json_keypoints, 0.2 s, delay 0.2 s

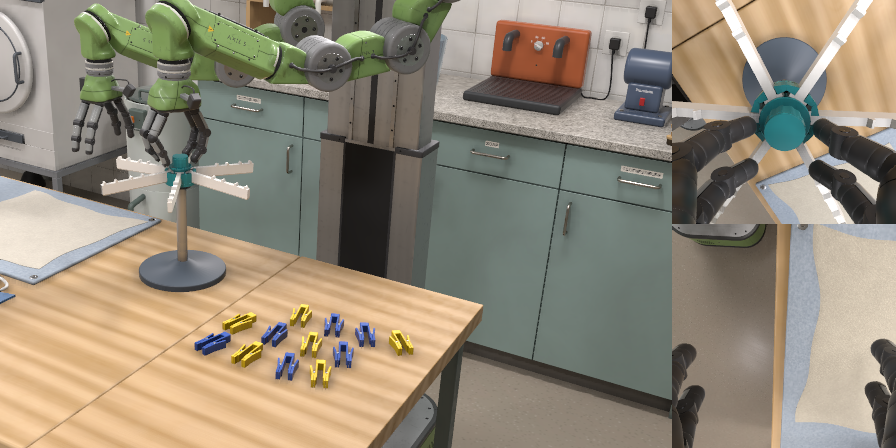R 346 -474 165, 0 0 -100, 100 7 0, 126, tips 18 -74 147, 18 74 147, -18 74 147, -18 -74 147. L 520 -134 238, 0 0 -100, 89 -47 0, 41, tips 18 28 146, 18 -29 147, -18 -28 146, -18 28 146. Base. Camera 1740 828 741, -83 -42 -38, -47 88 5
{"right": {"points": [345.7, -474.0, 285.3, 272.7, -478.8, 165.5, 418.4, -468.4, 165.2], "thumb": [18.4, -73.8, 146.7], "index": [18.4, 73.7, 146.7], "middle": [-18.4, 73.7, 146.7], "ring": [-18.4, -73.7, 146.7]}, "left": {"points": [520.1, -133.3, 358.5, 546.8, -147.7, 238.4, 492.7, -119.3, 238.5], "thumb": [18.1, 28.4, 146.3], "index": [18.4, -28.7, 146.7], "middle": [-18.4, -28.1, 146.5], "ring": [-18.4, 28.3, 146.2]}, "base": [0.0, 0.0, 0.000]}

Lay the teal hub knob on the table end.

{"right": {"points": [345.7, -473.5, 285.3, 272.7, -478.2, 165.4, 418.4, -467.9, 165.3], "middle": [-18.4, 73.6, 146.7]}, "left": {"points": [511.1, -122.0, 358.5, 518.6, -151.5, 238.4, 502.8, -92.5, 238.5], "thumb": [18.1, 29.2, 146.3], "index": [18.4, -28.7, 146.5], "middle": [-18.4, -28.0, 146.5], "ring": [-18.4, 28.2, 146.2]}, "base": [-0.1, -0.2, 0.000]}
